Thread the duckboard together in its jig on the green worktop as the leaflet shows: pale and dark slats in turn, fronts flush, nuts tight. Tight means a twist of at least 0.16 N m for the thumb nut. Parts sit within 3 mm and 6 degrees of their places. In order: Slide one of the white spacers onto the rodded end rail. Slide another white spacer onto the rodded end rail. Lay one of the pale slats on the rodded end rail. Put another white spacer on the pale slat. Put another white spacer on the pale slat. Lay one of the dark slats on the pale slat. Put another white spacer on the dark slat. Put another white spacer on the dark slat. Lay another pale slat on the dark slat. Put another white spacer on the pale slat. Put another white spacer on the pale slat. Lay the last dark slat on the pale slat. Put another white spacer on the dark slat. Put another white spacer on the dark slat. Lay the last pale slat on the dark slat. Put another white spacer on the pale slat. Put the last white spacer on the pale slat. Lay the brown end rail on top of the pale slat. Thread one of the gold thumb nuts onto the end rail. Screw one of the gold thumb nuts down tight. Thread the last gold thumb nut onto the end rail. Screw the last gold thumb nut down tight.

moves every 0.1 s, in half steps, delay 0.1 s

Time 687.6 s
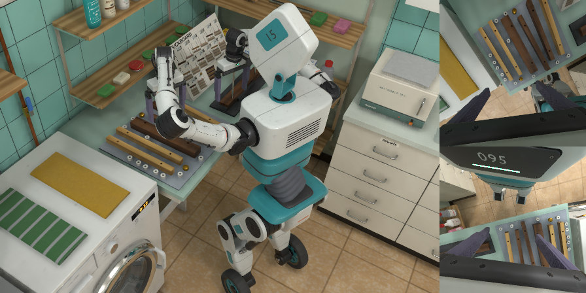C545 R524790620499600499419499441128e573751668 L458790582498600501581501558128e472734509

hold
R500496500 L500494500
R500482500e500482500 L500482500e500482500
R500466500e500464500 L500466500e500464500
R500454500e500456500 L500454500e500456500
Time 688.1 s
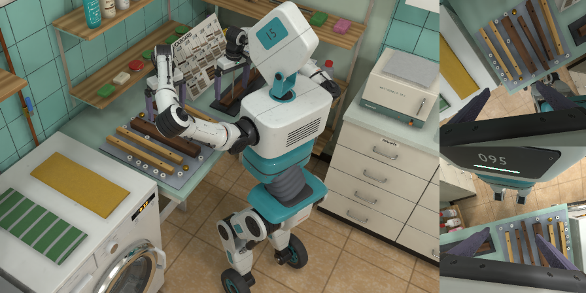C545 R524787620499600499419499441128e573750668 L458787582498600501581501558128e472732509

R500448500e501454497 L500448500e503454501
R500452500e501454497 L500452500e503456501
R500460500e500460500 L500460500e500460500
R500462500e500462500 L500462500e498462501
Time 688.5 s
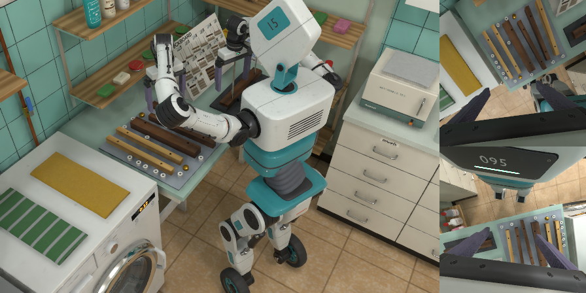C545 R524777620499600499419499441128e573740668 L458776582498600501581501558128e472722509

R500464500e500462500 L500466500e497462499
R500474500e500468504 L500476500e496466497
hold
hold
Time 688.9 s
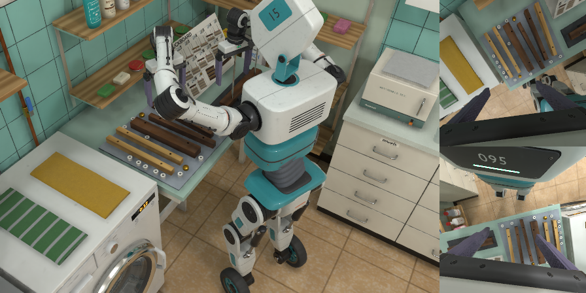C545 R524770620499600499419499441128e573732668 L458769582498600501581501558128e472714509

hold
hold
hold
B500500501
B498500507
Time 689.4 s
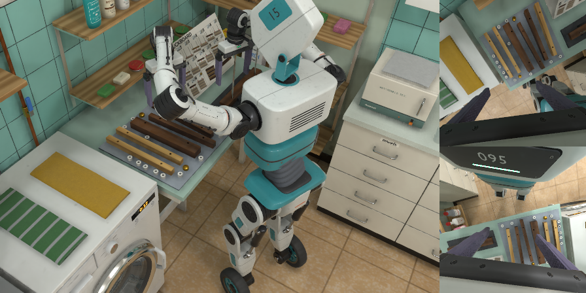C545 R524770620499600499419499441128e573731668 L458770582498600501581501558128e472714509

B494500516
B490500526
B487500536
R499500498 L501500497 B484499545
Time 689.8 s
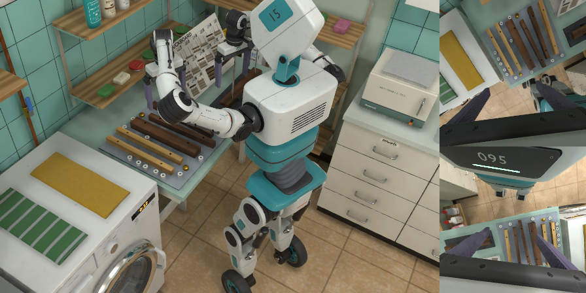C545 R523770615499600499422499437128e570731666 L459770575498600500579501562128e476714502

R499500498 L501500497 B481499553
B479499560
L501498497 B477499566
B475498572
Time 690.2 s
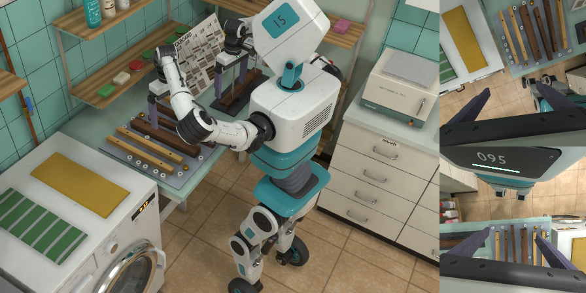C545 R521770602500600499431499428128e559731657 L464770553498600500570501572128e493714480

B473498576
B472498578
L502500499 B472498578
R500500500 B472498578
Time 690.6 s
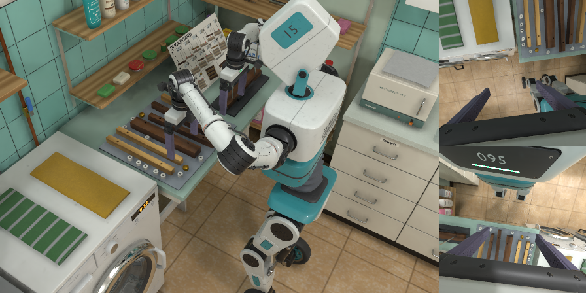C545 R524770577500600499452499413128e547731642 L480770515498600500549501587128e523714454

B473498577
B474498575
B475498571
B477498566
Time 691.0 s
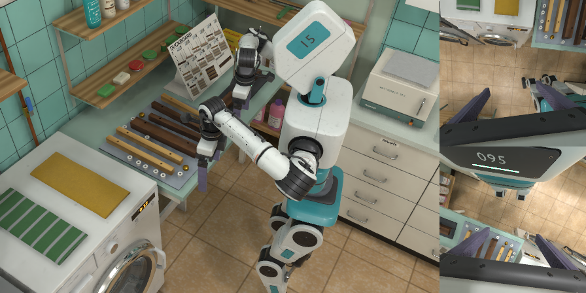C545 R531770555500600499474499404128e539731624 L504770485498600500527501596128e560714436

B479499559
B482499552
L498500501 B485499544
B488500535
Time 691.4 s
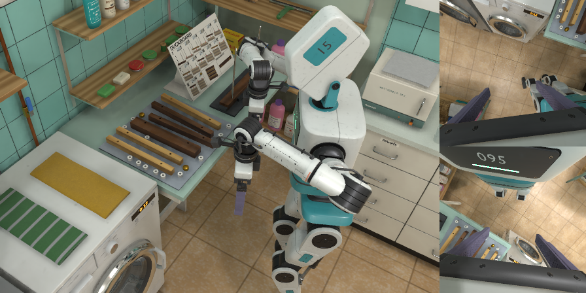C545 R541770540500600499492499400128e536731609 L527770466498600499509501600128e591714428

B491500525
R498500501 L498500501 B495500515
L497500502 B499500507
B507500507
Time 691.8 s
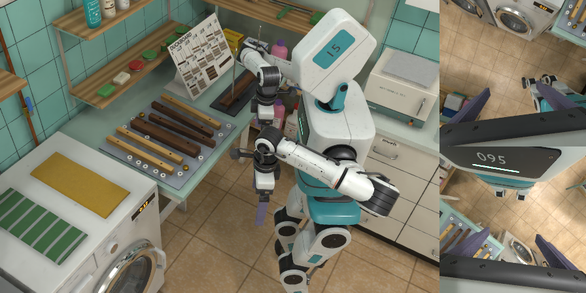C545 R546770534500600499500499400128e535731602 L538770459498600499501501600128e605714426

B518500517
B530501530
L496502497 B541502542
B549502551
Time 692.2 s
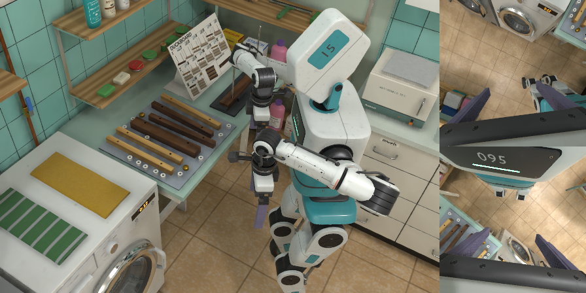C545 R540770530500600499505499400128e525731597 L536769455498600499495501600128e604714426

L499502498 B556503558
B561504563
B563504565
L501500497 B563504565
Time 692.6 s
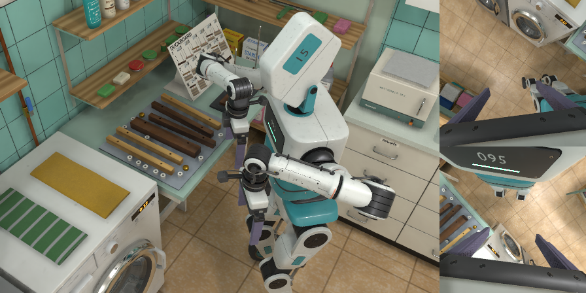C545 R520770514500600499522499403128e494731578 L529769439498600498478501598128e601714422

R502500499 B561504563
B557503559
B550502552
L501500502 B541502543
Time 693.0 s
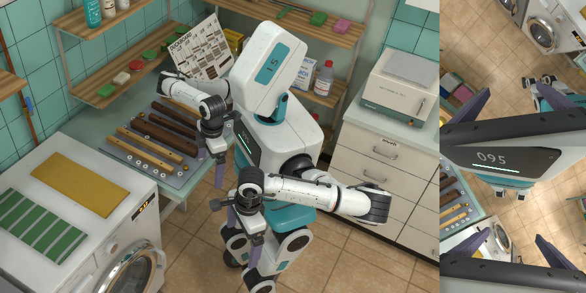C545 R503770495501600499539499408128e464731550 L525770423499600498462501592128e599714418

B531501532
B520500521
L501498502 B508500509
R500498504 L499498503 B501500498
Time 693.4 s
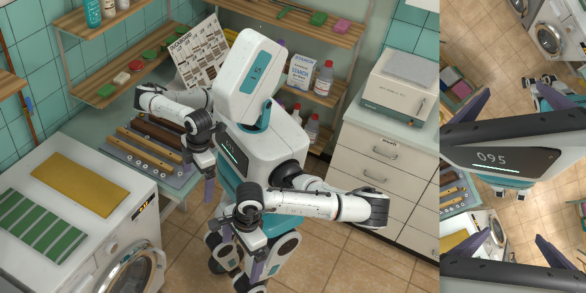C545 R492770479501600500550499414128e450731533 L523770410499600498450501587128e598714416

B500500488
B502500479
B504500471
L497502499 B505500463
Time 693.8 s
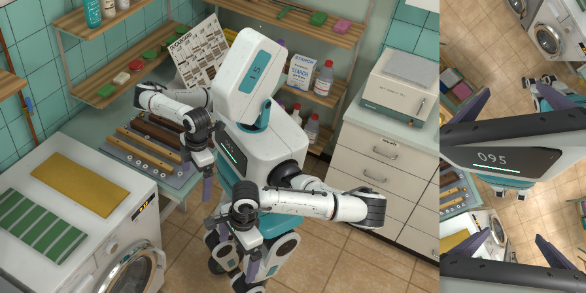C545 R492770481500600499548499413128e449731536 L521769411499600498452501588128e594714415

L498500501 B505500456
B506500449
B507499442
R498502501 B507499436
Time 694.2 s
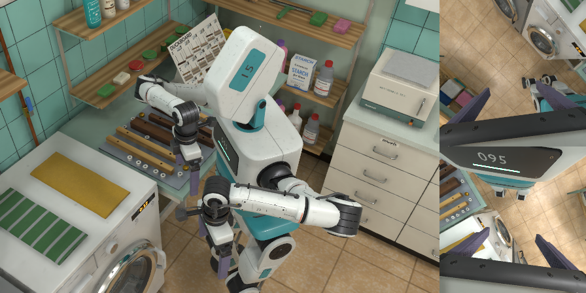C545 R484770487500600499537499407128e449731548 L505770414499600498463501593128e576713409

L498500501 B507500431
B508500427
B508499424
L498500501 B509499421
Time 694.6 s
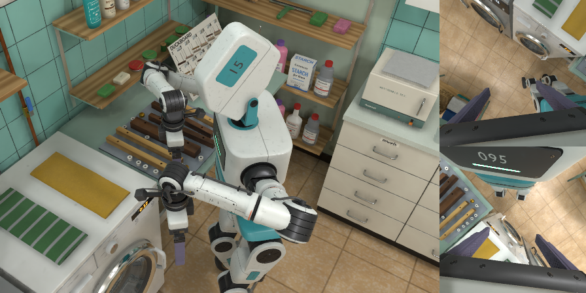C545 R473770502500600499515499401128e452732568 L476770426499600499486501599128e547713405

B509500419
B509500419
B508499420
B508499422
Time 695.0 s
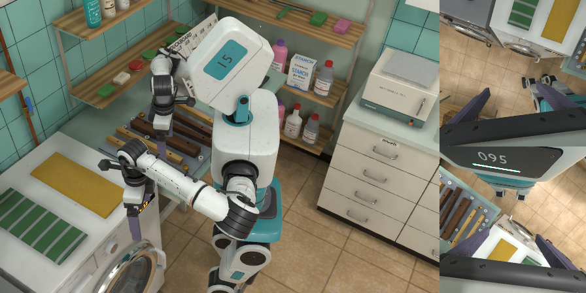C545 R465770520500600499490499400128e462732589 L450770446498600499510501599128e513713407

B508499424
B508499427
B508500431
B507500436
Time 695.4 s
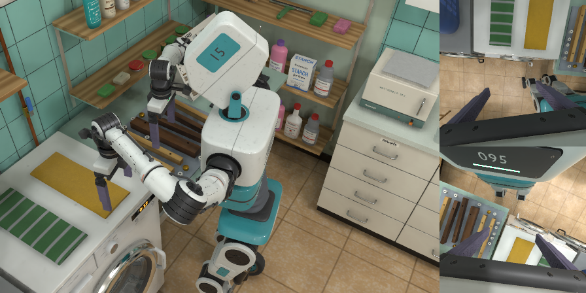C545 R462770538500600499467499405128e475732606 L430770470498600499533501594128e483713418

B506500442
L502500499 B505500449
B505500456
L501500497 B504500464
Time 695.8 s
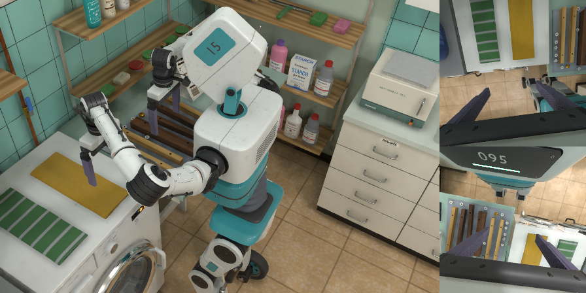C545 R463770553500600499451499413128e488732617 L419770491498600500550501587128e462713430

B503500472
B502500480
B501500488
R499500498 L501500497
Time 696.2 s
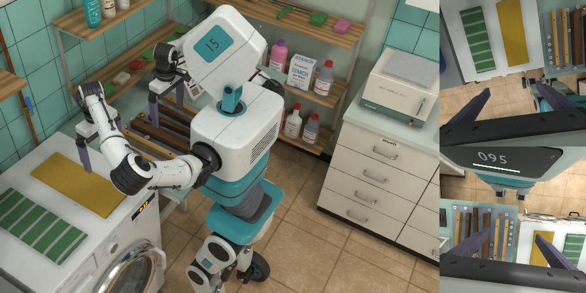C545 R465770560500600499443499418128e495732622 L415770502498600500557501582128e452713438

hold
hold
hold
hold
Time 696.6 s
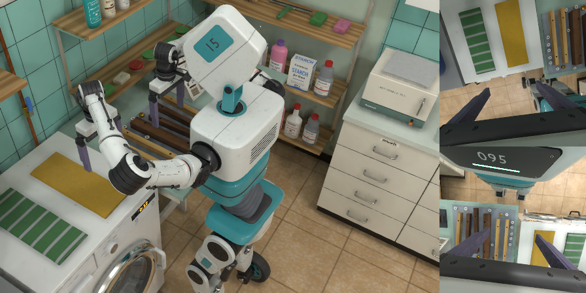C545 R465770560500600499443499418128e495732622 L415770503498600500558501581128e451714438

R509514504499506498496e510496513 L503516485500496500500
R519528510497514495489e522490527 L507532467500490500500
R527542515493522492500e530490538 L510550449500482500500
R530552518490528490492e531504544 L515564437500478500500
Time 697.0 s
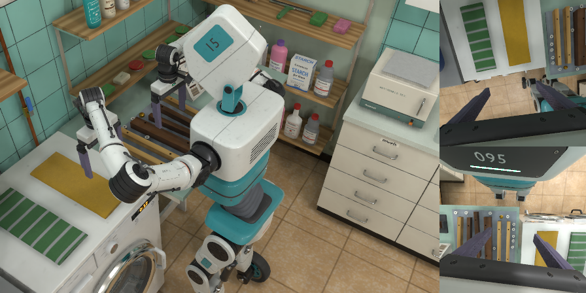C545 R467775561502600498437499422117e497730624 L416774498498600500554501584128e452717434

R531554515490528490500 L515566437500480500500
R529550511491528491493 L513562440497482499500e529558454
R528550510491528491500 L513560440497480499500e559514465
R527554508491528491492 L515560437497478499500
